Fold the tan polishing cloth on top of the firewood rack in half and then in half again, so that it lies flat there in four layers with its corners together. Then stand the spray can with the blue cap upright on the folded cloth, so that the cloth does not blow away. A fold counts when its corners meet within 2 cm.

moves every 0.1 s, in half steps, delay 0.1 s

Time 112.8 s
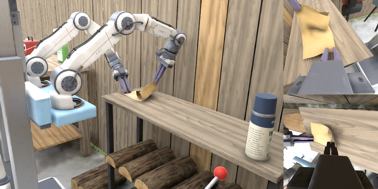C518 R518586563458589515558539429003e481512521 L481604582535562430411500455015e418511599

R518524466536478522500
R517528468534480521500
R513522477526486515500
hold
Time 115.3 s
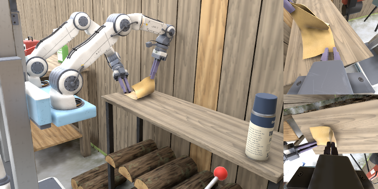C518 R512582572470595491543505410003e475513532 L481604582535562430411500455015e418511599

R489502524490512493500 L498490503
R476504547483522486500 L491474511
R464510565476530479500 L470450530
R458514566475534476500 L445432550
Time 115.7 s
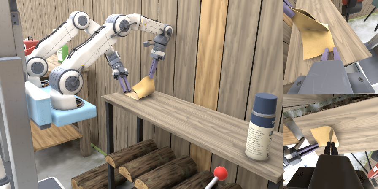C518 R509582578475596486534496406003e472514537 L480601583535562430411500455015e415509598

R456524559476534474500 L423426564
R454532554477534473500 L410430570
R454546547477532473500 L403438570
R456560540477530473500 L397444571
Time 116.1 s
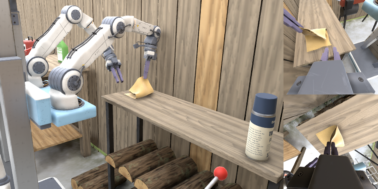C518 R502587587486596477514479403003e466516545 L466589594535562430411500455015e404501600

R459572533478526476500 L396448573
R464574524480520479500 L395452571
R476556515487512487500 L393454570
R488532507 L398458566
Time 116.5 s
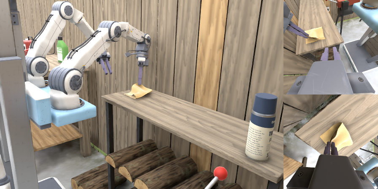C518 R497598592493594467499467405003e463521551 L451582605535562430411500455015e395498602

L425470548500502500500
hold
L487496508
hold
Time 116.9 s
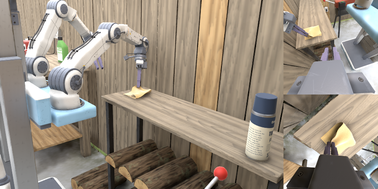C518 R496600592495594466497466406003e462523553 L440577612535562430411500455015e388496604

hold
hold
R502502504
R504504508503500499523 L500500500
R504504508
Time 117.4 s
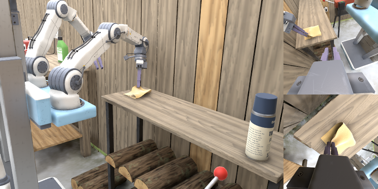C518 R496600592495594466498466406003e462523553 L439577612535562430410500455015e388496604

hold
hold
R501496503
R500476500
R501450498 L493498503502498501500
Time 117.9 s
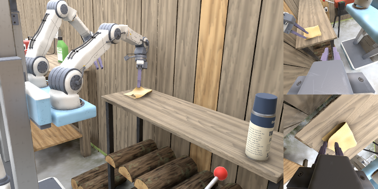C518 R496601593495594468497467406026e462523553 L439577612535562430410500456015e388496604

R503416488499502497500 L459486521508494506500
R511398473499506490500 L421474543518490512500
R520396448498510477500 L389462558525486517500
R531410425496516466500 L376460564527484521500
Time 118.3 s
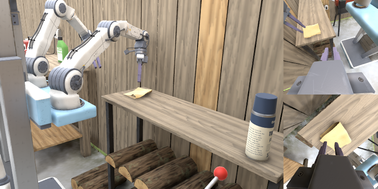C518 R497590592496595468496467406026e461519551 L434576615535566433412499453015e385494602

R539430401495518461500 L373460564527484521500
R548444385495518461508 L372460566529484522500
R554456372496516463500 L372458566529484522500
R559464369495514468505 L371458568529484522500
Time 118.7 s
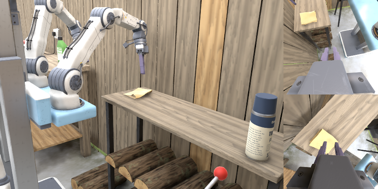C518 R504576575514593465479468408034e454501536 L411568627532580450417498444015e373488593

R560472367496514471500 L371458568529484522500
R560478367496512473505 L369458566529484522500
R560482367496512473500 L369458566529484522500
R562486368497510476504 L376460564527484521500
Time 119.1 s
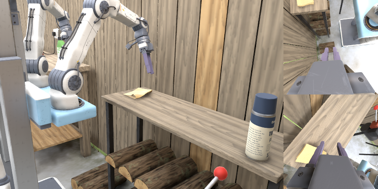C518 R513571556525589462468471410044e452494526 L393562637527589465423499437015e368486589

R562488368496510478500 L411470546521488516500
R564490367497510479504 L452484525
R564492367497510479500 L484494509
R564494367497508479504
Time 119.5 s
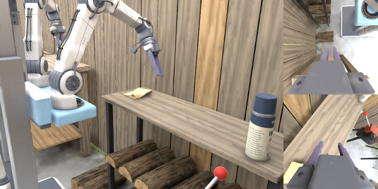C518 R523569534534585459459474413052e450489515 L377557645521595478428500431015e365485587

R563494369497508479500
R565496370497508479504
R565498370496508481500 L500500500
R566498369496508481504
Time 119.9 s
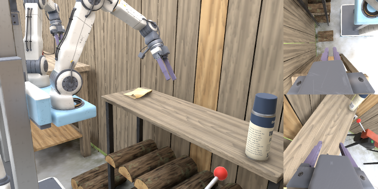C518 R534569512541580456452478415060e449487507 L376557645520596478428500431015e365485587

R566498369496508481500
R568500370497510479504
R569502371497510479500
R569502371497510479504
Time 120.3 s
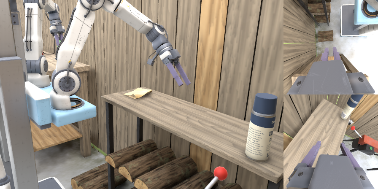C518 R546568488548573452445483418068e453488500 L376557645520596478428500431015e365485587

R571502372497508479500
R571502372497508479504
R574504374497508479500
R576504373497510479504
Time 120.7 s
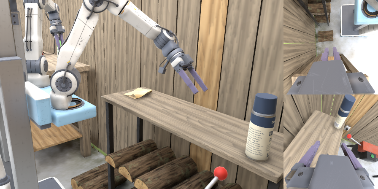C518 R556569469553568449440488421076e459490496 L376557645520596478428500431015e365485587

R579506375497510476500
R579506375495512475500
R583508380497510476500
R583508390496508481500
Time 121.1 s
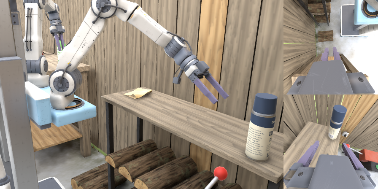C518 R568570448558560445434495425080e468495489 L376557645520596478428500431015e365485587

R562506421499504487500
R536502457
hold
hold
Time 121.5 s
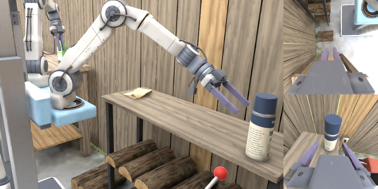C518 R579571434561555442431500427080e477501482 L376557645520596478428500431015e365485587

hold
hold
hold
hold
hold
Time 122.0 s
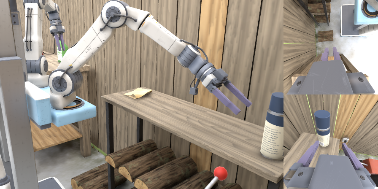C518 R580571433561554442431500427080e477502482 L376557645520596479428500431015e365485587

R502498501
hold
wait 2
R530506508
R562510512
